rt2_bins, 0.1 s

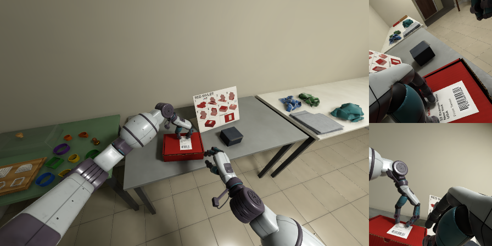R 501 -121 958, 63 34 -70, 75 -5 66, 16, tips 21 40 153, 30 75 155, 6 76 155. L 716 4 886, -1 4 -100, -23 97 4, 29, tips 21 -33 153, 30 -82 155, 5 -83 154. Base. Head 0 42. Camera 153 0 1519, 74 0 -67, 0 -100 0

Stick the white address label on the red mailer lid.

0 128 128 128 128 128 128 220 128 128 128 128 128 128 128 128 128 128 128 128 128 128 128 183 128 128 128 127 127 128 128 128 128 128 128 128 128 128
